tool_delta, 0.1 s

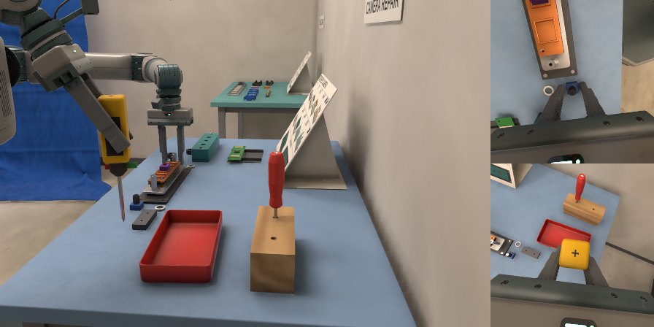R -205 170 687, 51 85 9, 16 0 -99, 42. L -225 383 1263, 0 100 0, -99 0 10, 40. Camera 402, 0 30 96, 100 0 0

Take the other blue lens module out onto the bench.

R500500499500500500490 L500500495500500500500
